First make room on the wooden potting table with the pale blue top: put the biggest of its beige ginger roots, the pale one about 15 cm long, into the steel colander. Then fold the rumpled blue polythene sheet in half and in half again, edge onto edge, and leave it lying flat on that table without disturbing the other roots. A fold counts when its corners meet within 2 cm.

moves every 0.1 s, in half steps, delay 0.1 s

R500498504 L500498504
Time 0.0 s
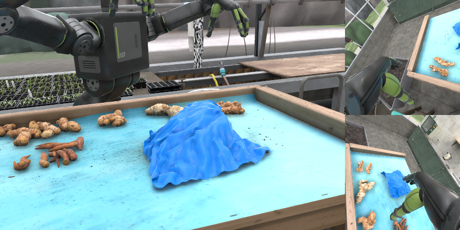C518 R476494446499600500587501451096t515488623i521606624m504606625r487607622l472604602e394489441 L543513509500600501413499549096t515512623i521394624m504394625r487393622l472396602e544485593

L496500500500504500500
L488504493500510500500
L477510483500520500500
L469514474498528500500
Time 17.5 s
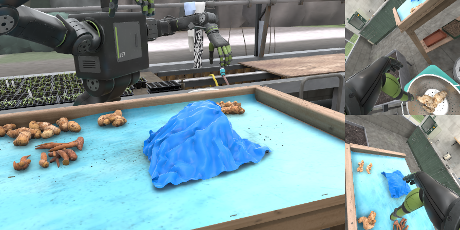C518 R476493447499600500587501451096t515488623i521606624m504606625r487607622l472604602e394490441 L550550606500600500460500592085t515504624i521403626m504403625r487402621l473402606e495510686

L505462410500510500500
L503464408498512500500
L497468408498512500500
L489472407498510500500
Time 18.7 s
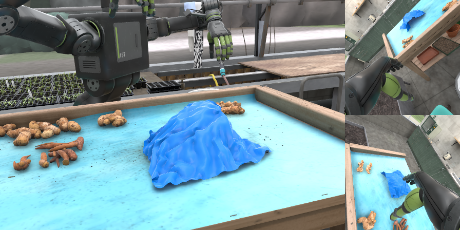C518 R476494447499600500587501451096t515488623i521606624m504606625r487607622l472604602e394490441 L539537548501600497483503599085t515504624i521403626m504403625r487402621l473402606e541503648

L451502419496510500500e527482413
L451500419496510500500
L451502419496510500500
L451500419496510500500
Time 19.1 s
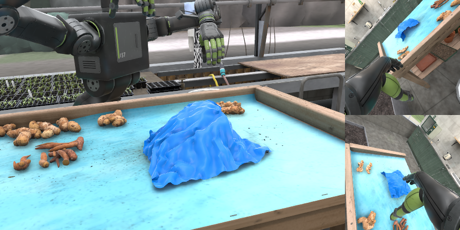C518 R476494447499600500587501451096t515488623i521606624m504606625r487607622l472604602e394490441 L529537530500600496491504599085t515504624i521403626m504403625r487402621l473402606e547500629

L449502421496510500500
L451500421494510500500
L454500427496508500500e497492420
L462500438496508500500
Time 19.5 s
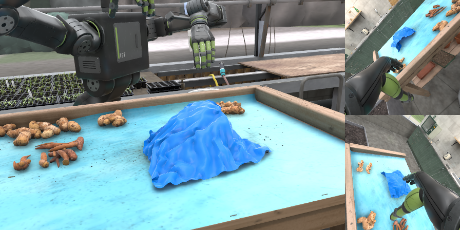C518 R476494446499600500587501451096t515488623i521606624m504606625r487607622l472604602e394490441 L519538511500600493498507600085t515504624i521403626m504403625r487402621l473402606e550500609

L472500458
L483500477498504500500
L492498492
hold
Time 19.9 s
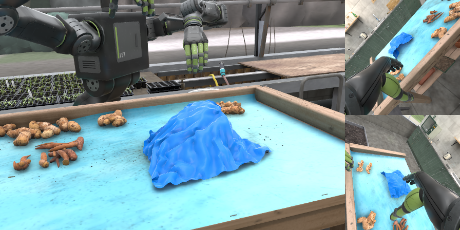C518 R476494446499600500587501451096t515488623i521606624m504606625r487607622l472604602e394489441 L513539501500600492502508600085t515504624i521403626m504403625r487402621l473402606e548499597

hold
L500498502
hold
R500500504
R502502508504502498500
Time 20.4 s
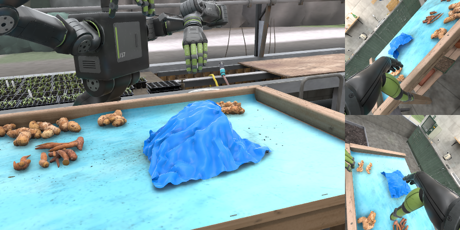C518 R476494447499600500587501451096t515488623i521606624m504606625r487607622l472604602e394489441 L512539500500600492503508600085t515504624i521403626m504403625r487402621l473402606e548499597

R505506512510502497500
R509508517516502495500
R511512521524506493500
R512516527531508492500
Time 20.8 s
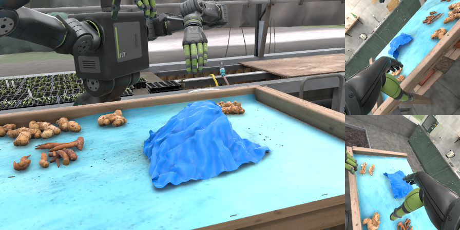C518 R477495449501600507587503450096t515488623i521606624m504606625r487607622l472604602e394490441 L512539500500600492503508600085t515504624i521403626m504403625r487402621l473402606e548499597

R514518531535508490500
R516516535541512490500e496526496
R516514539549514491500e496528496
R516512541555518491500e490530497
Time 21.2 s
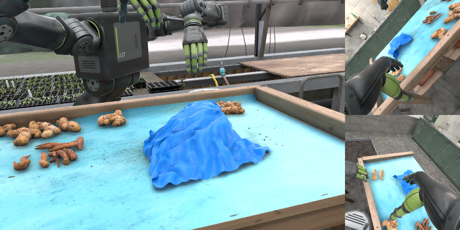C518 R480499456508594533583511446096t515488623i521606624m504606625r487607622l472604602e393494441 L512539500500600492503508600085t515504624i521403626m504403625r487402621l473402606e548499597

R516508539561522492500e484528501
R514504539566524494500e482528503
R512496537572526496500e482530503
R510490533576530500500
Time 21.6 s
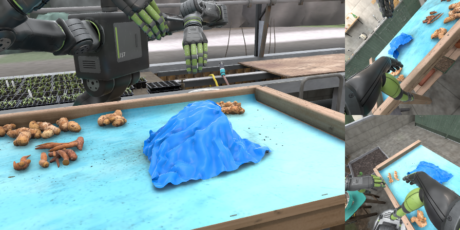C518 R484501465520570568576533444096t515488623i521606624m504606625r487607622l472604602e390500441 L513539500499600492503508600085t515504624i521403626m504403625r487402621l473402606e548499597

R510484527582534505500
R509478517586536509500
R508476506589538511500
R508474494593538516500
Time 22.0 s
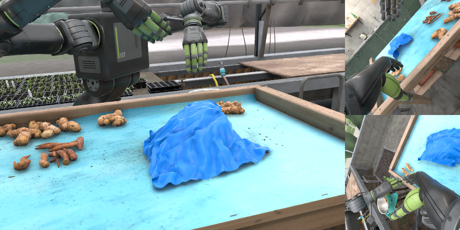C518 R487496471539522590560567457096t515488623i521606624m504606625r487607622l472604602e385506442 L512539500500600492503508600085t515504624i521403626m504403625r487402621l473402606e548499597

R507474482597538520500
R508476472599540524500
R506480462601540526500
R505484454603540528500
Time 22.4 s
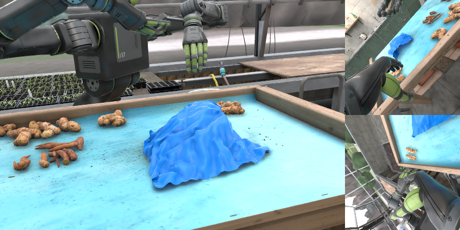C518 R490489467564471571540592501096t515488623i521606624m504606625r487607622l472604602e379509445 L512539500500600492503508600085t515504624i521403626m504403625r487402621l473402606e548499597

R503492446605540528500
R503500442605538528500
R504508440604536530500
R502516440604536530500
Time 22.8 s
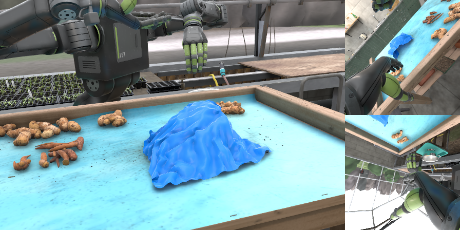C518 R493487452587454516529575559096t515488623i521606624m504606625r487607622l472604602e373510449 L512538500500600492503508600085t515504624i521403626m504403625r487402621l473402606e548499597

R499522444603536528500
R499530448601536526500
R499536452599538524500e484366533
R498540458595538524500e488340537
